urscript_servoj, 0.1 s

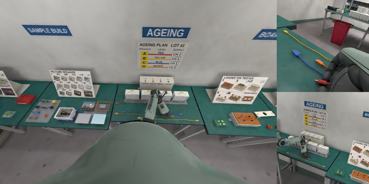R joints 18 23 59 -38 -104 152, 487 -298 777, 9 -37 -92, -96 -27 2, 6, tips 23 38 128, 24 74 130, 8 53 89, -13 49 80. Torso joints 706. Base. Camera 102 0 1676, 58 -1 -81, -2 -100 0
servoj([0.3141, 0.4027, 1.0361, -0.6585, -1.8185, 2.6448])
rq_move(242)
set_thumb([0.023, 0.038, 0.128])
set_index([0.024, 0.074, 0.130])
set_middle([0.008, 0.053, 0.089])
set_ring([-0.013, 0.049, 0.080])
set_torso([0.706])
set_base([0.000, 0.000, 0.0000])

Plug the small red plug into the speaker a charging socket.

servoj([0.3169, 0.4065, 1.0152, -0.6553, -1.8067, 2.6513])
rq_move(221)
set_thumb([0.021, 0.033, 0.132])
set_index([0.023, 0.081, 0.133])
set_middle([0.008, 0.053, 0.090])
set_base([0.000, 0.000, 0.0001])
